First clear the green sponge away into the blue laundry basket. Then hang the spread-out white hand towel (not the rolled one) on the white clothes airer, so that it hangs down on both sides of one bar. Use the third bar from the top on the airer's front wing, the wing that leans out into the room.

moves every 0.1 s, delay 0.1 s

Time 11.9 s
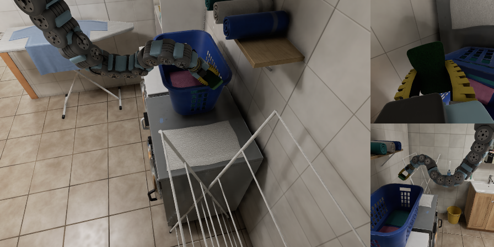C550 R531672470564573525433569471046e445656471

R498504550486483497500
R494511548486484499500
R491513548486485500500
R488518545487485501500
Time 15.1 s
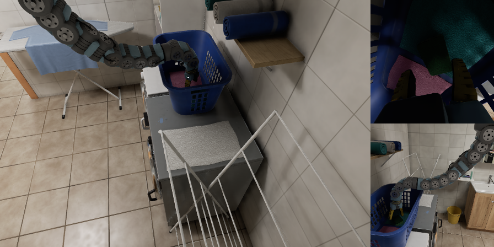C550 R509732530503598518446517418076e453664499

R506452504512506496500e492497489
R508451505512505493505
R508452504511505491500
R511451503511506490503
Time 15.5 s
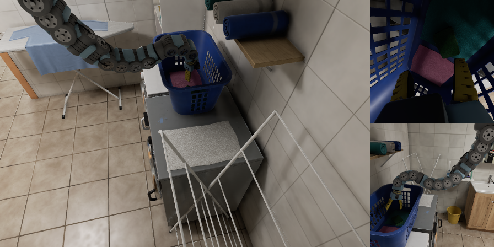C550 R512710531516593534442537427082e448662495

R510452504511505489500
R509452504511505488503
R509451503510505488500
R509451503509505489503
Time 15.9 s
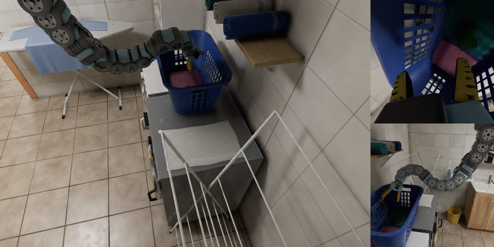C550 R516689532535581546445558440088e442660495

R508453503509505490500
R506458502508504491500
R504467501506503493500
R502479501504502496500
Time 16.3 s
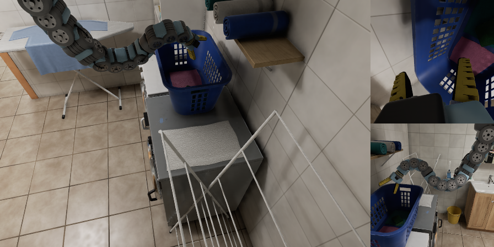C550 R519670533548570552451571450091e440656497

R501490501
hold
hold
hold
B500500497
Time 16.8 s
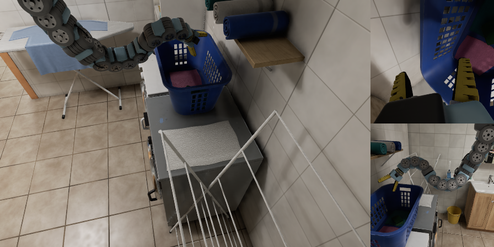C550 R519667533550569553451573452091e440655497

B501500488
B502501475
B503501462
B505501451
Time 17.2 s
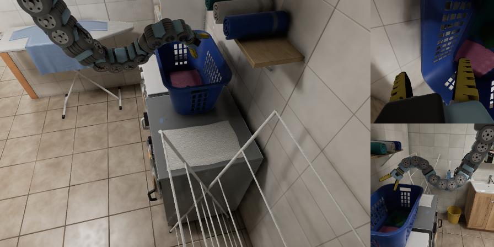C550 R522667527552569551449573454091e441656493

B506502442
B507503435
B507503430
B507504427
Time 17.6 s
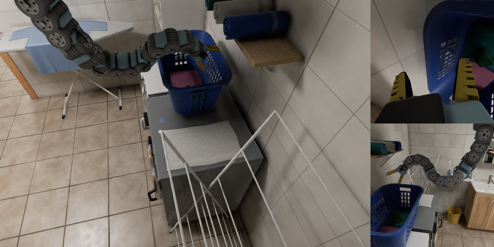C550 R533667490561569540441573465091e448655470

B506504427
B506504430
B506504434
B505504440
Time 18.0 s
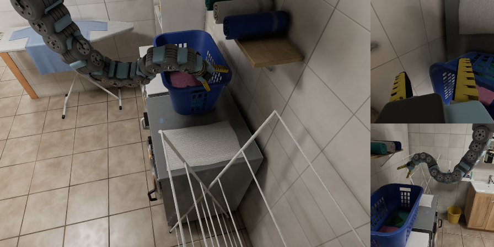C550 R537667448568569526435573479091e450655448

B503503449
B503503460
B502502472
B501501485
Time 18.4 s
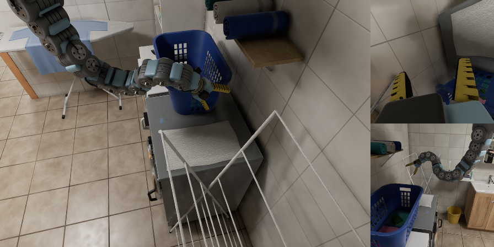C550 R534667421571569515432573489091e448655435

hold
hold
hold
hold
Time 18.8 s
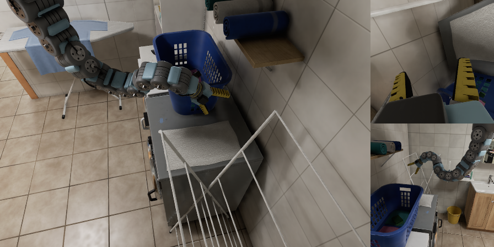C550 R533667418571569514432573490091e448655435

hold
R500501500
R500504500e500504500
R500508500e500509500
R500513500e500513500
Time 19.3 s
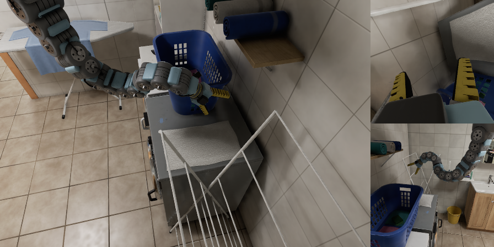C550 R533670418571569514432573490091e448657435

R500517500e500517500
R500521500e499521500
R500525500e499523501
R500525500e499523501
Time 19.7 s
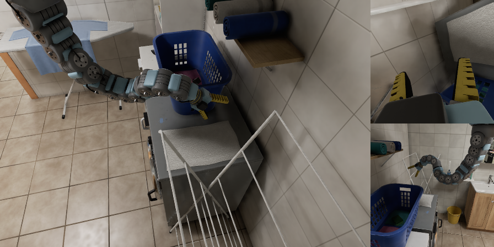C550 R533679418571569514432573490091e448666435

R500522500e499522500
R500519500e500520500
R500519500e500520500
R500520500e500521500
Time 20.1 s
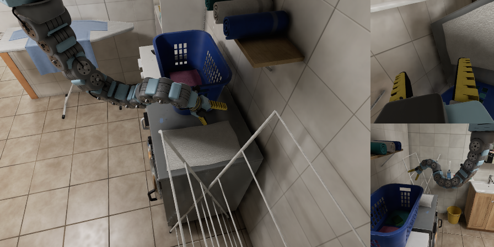C550 R533689418571569514432573490091e447676435

R500521500e500521500
R500521500e500521500
R500522500e500521500
R500520500e500520500
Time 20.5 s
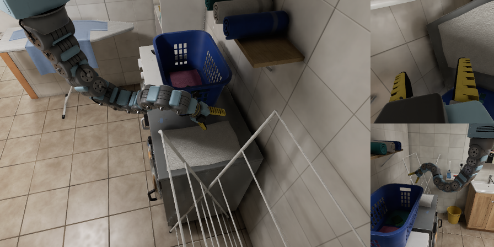C550 R533698418571569514432573490091e447685435

R500518500e500519500
R500519500e500520500
R500521500e500521500
R500521500e500521500
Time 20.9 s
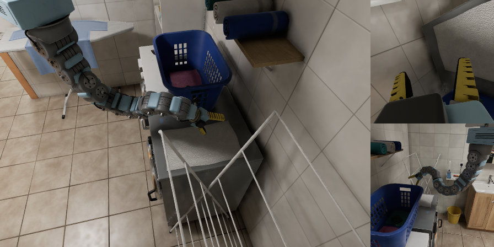C550 R533707418571569514432573490091e447694435

R500520500e500520500
R500520500e500520500
R500520500e500520500
R500520500e500520500
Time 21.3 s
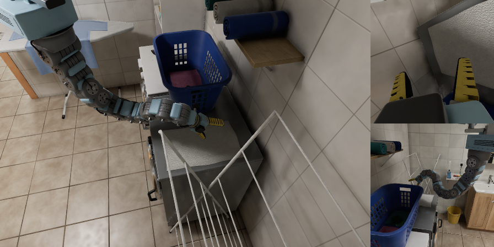C550 R533715418571569514432573490091e447701435

R500519500e500520500
R500520500e500520500
R500520500e500520500
R500517500e501518500
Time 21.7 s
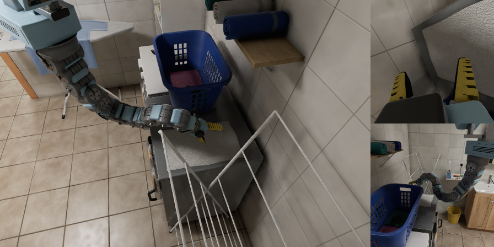C550 R533725418571569514432573490091e447712435

R500513500e502516500
R500509500e502511500
hold
hold
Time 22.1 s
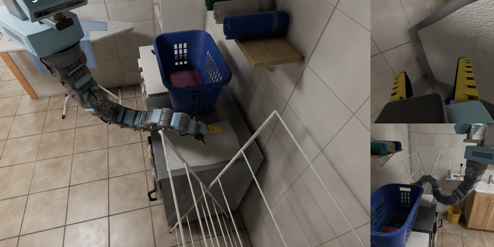C550 R533729418571569514432573490091e448717435

hold
hold
hold
R501505502499500504500
R502509504498500508500
